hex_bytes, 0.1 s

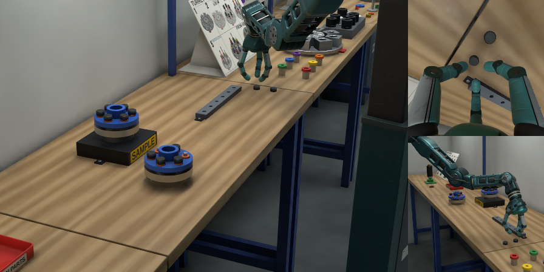R 183 710 2214, 0 100 0, -28 0 -96, 35, tips 0 -26 153, 22 13 152, -23 13 152. Base. Camera 760, 0 39 92, 100 -1 0

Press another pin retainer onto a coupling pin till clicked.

8107EA81E80080080FC2D800800800800800800800800800800800800
